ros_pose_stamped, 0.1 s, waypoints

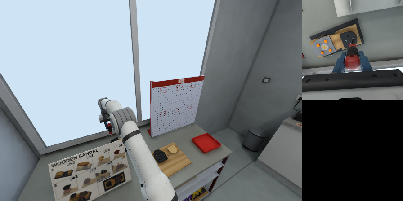R 746 146 286, 1 0 -100, 3 100 0, 31. Base. Camera 8 112 843, 82 -38 -43, -42 -91 0
pose: {position: {x: 0.7457, y: 0.1459, z: 0.2858}, orientation: {x: 0.017, y: 1.000, z: -0.001, w: 0.003}}
gripper: {position: 0.0309}
base: {forward: 0.0000, left: 0.0000, turn_left: 0.000}

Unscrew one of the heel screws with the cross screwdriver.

pose: {position: {x: 0.7460, y: 0.1460, z: 0.2911}, orientation: {x: 0.250, y: 0.968, z: -0.002, w: 0.002}}
gripper: {position: 0.0215}
base: {forward: -0.0010, left: 0.0000, turn_left: 0.000}
